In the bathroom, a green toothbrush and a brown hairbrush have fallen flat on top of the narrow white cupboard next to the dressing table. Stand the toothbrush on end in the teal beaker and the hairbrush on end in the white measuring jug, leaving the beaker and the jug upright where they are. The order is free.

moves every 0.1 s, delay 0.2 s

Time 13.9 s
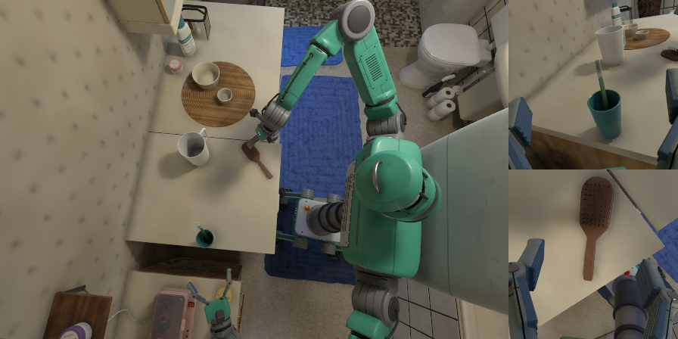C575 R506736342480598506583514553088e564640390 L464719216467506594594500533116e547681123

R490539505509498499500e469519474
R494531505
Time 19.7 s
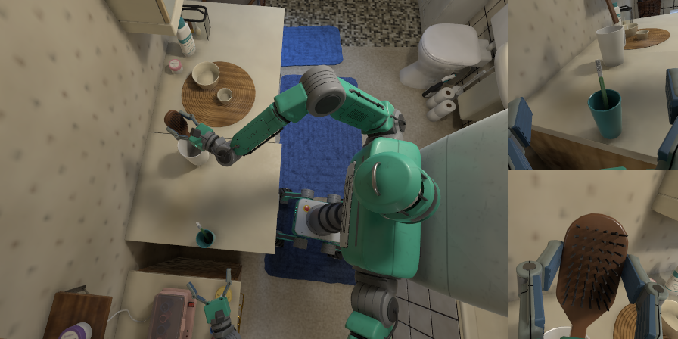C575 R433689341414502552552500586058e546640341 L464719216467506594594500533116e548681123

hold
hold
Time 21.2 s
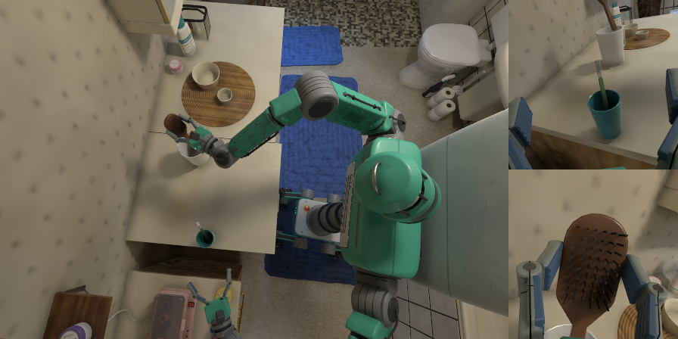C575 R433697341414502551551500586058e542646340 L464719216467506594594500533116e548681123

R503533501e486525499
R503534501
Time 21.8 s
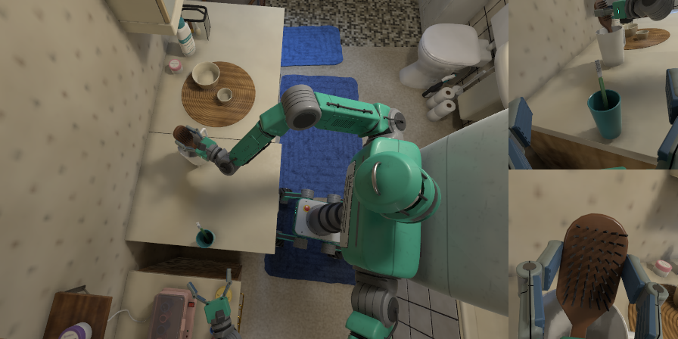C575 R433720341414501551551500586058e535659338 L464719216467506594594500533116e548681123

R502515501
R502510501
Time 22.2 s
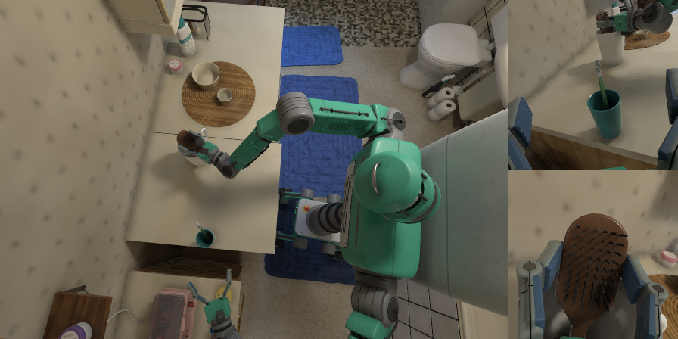C575 R434728341414502551551501586058e533664338 L464719216467506594594500533116e548681123

hold
hold
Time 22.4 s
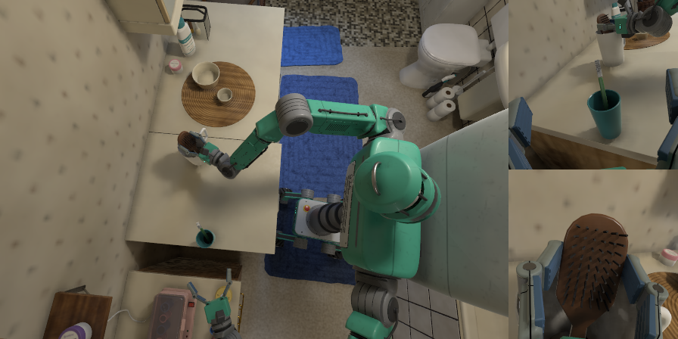C575 R434729341414502551551501586058e533665338 L464719216467506594594500533116e548681123

hold
hold
R502498501
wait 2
R501497501
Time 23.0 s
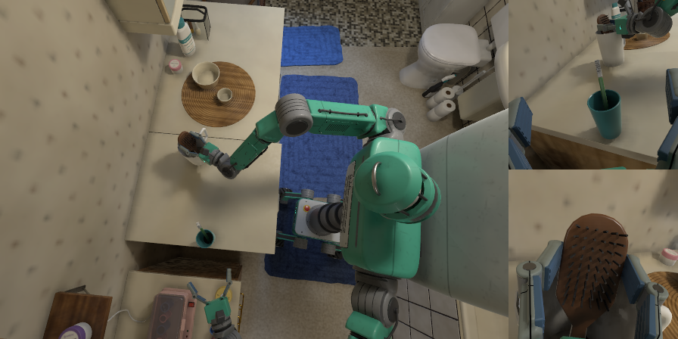C575 R434729341414502551551501586058e533665338 L464719216467506594594500533116e548681123

hold
hold
R502498500500500500525
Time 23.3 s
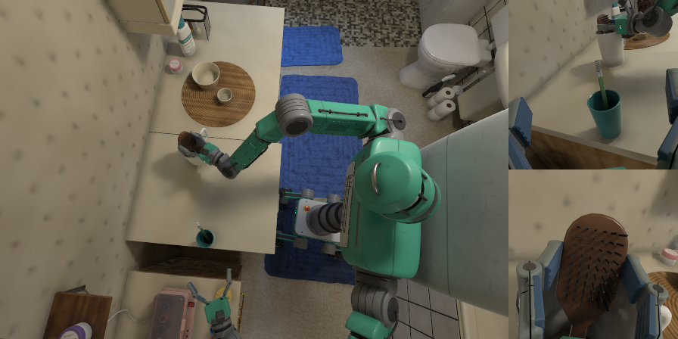C575 R434729341414502551551501586058e533665338 L464719216467506594594500533116e548681123

hold
hold
hold
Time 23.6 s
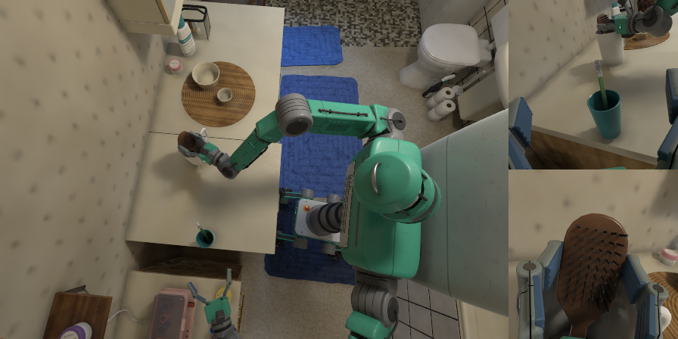C575 R434729341414502551551500586058e533665338 L464719216467506594594500533116e548681123

hold
hold
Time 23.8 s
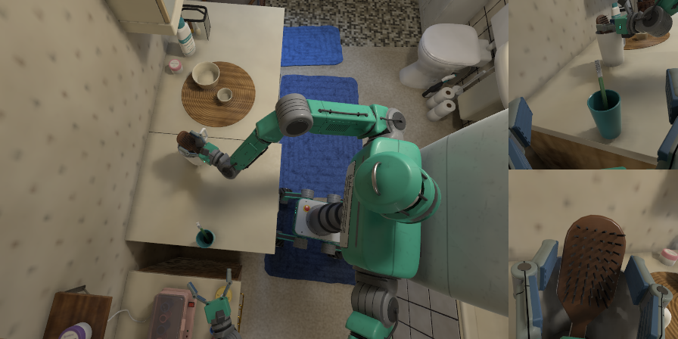C575 R434729341414502551551500586084e533665338 L464719216467506594594500533116e548681123

R506498499
R515497494
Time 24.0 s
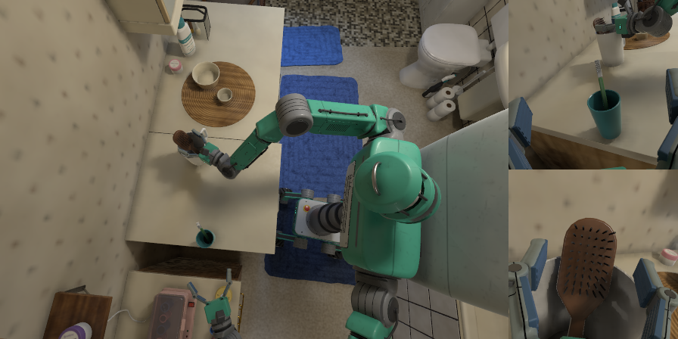C575 R434729341414502551551500586084e533665338 L464719216467506594594500533116e548681123

R525493487e503491502
R533487482e505487506
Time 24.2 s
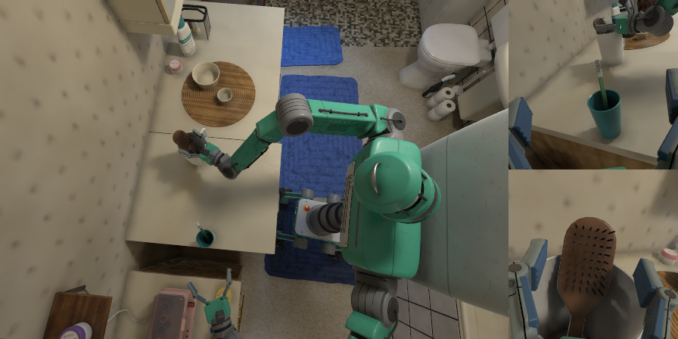C575 R436729340414502551551501586084e534663337 L464719216467506594594500533116e548681123

R537479480500500500510e509479502
R538473479e513474494
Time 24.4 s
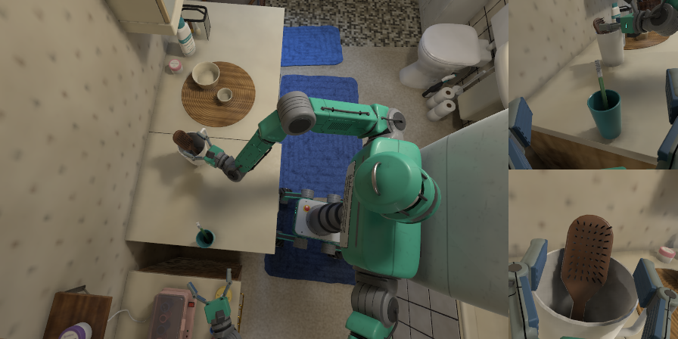C575 R443727336414502551551500586084e535660339 L464719216467506594594500533116e548681123

R537468479500501501529e515471491
R534466481
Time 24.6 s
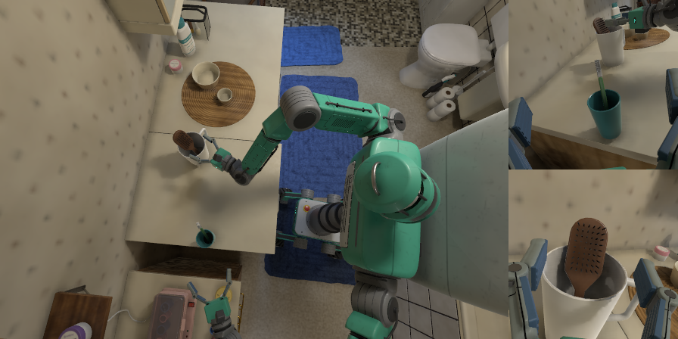C575 R451721331414502551551500586084e538653338 L464719216467506594594500533116e548681123

R529468484500501500532
R522474489
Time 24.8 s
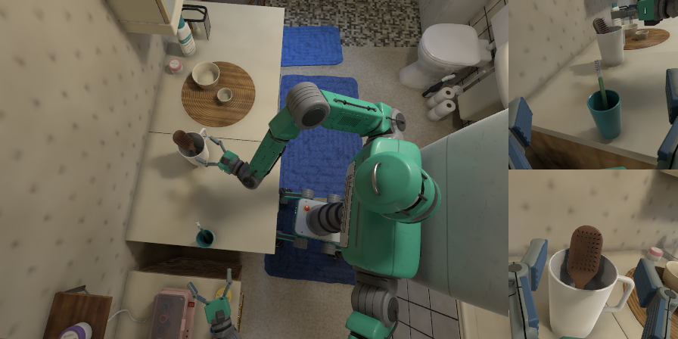C575 R458715327414502551551501586094e542646337 L464719216467506594594500533116e548680123

R514482494
R506491498
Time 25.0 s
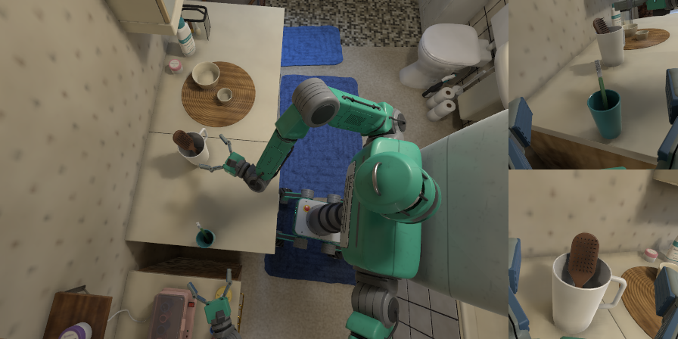C575 R463709324414502551551500586116e546641336 L464719216467506594594500533116e547681123

hold
R501498501
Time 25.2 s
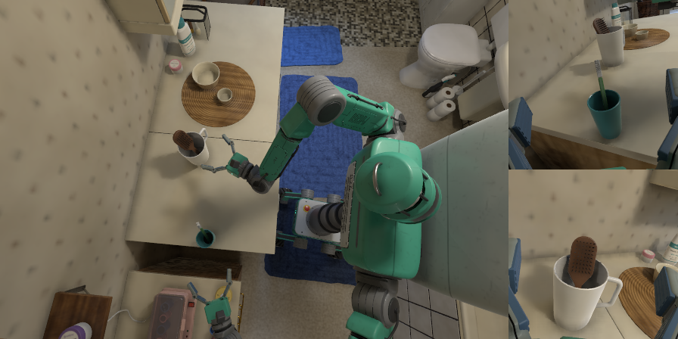C575 R464707323414502552552500586116e547640336 L464719216467506594594500533116e547680123

hold
hold
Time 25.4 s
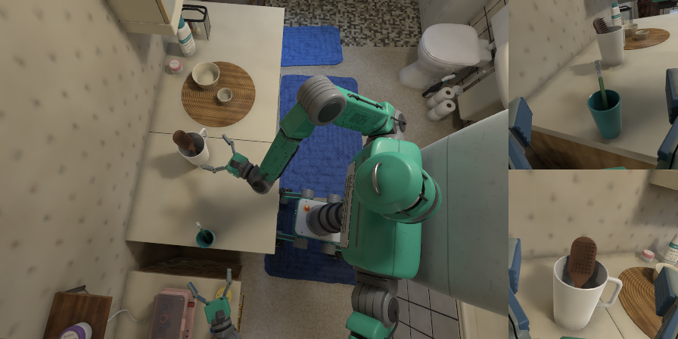C575 R464707323414502552552500586116e547640336 L464719216467506594594500533116e547680123

hold
hold
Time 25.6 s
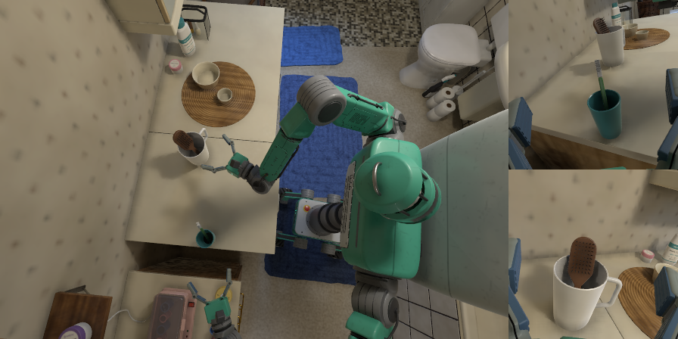C575 R464707323414502552552500586116e547640336 L464719216467506594594500533116e547680123

hold
hold
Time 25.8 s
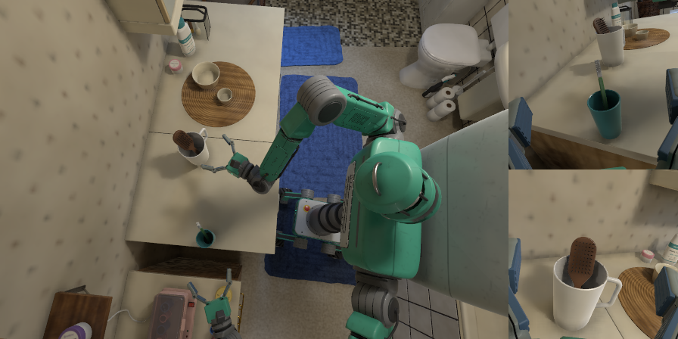C575 R464707323414502552552500586116e547640336 L464719216467506594594500533116e547680123

hold
hold
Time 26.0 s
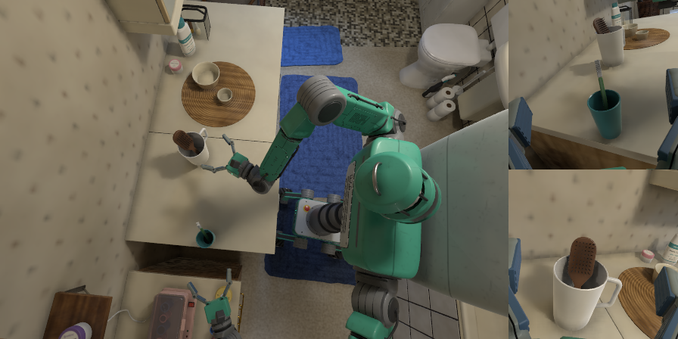C575 R464707323414502552552500586116e547640336 L464719216467506594594500533116e547680123

done
